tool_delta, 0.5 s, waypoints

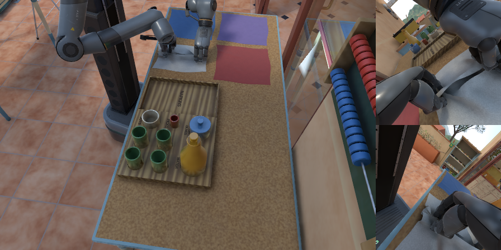R -96 819 1015, 0 100 1, 14 -1 99, 12, tips 21 33 124, 25 62 125, 6 62 124, -13 40 66. L 56 819 988, 0 100 -1, 14 1 99, 16, tips 21 -32 124, 25 -67 126, 6 -61 124, -13 -41 67. Base. Camera 836, 0 81 59, 100 0 0

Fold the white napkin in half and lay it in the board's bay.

R500499503500500500511t499488501i500499500m500500500r500501500 L499503503499500500497t500500500i499506499r500500500 B500500500
